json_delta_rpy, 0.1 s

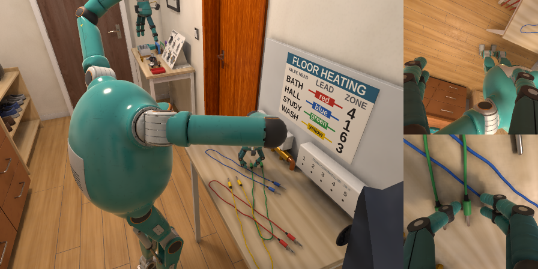R 429 -267 24, 0 -1 -100, -74 68 0, 29, tips 0 -24 146, 12 22 147, -12 22 147. L 300 310 518, 0 0 -100, 0 -100 0, 126, tips 0 75 145, 12 -74 147, -12 -74 147. Base. Camera -294 -835 786, 51 66 -55, 78 -63 -3

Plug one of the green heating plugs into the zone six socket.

{"right": {"position": {"x": 1.4, "y": -1.2, "z": -2.2}, "grip": 0.16}}
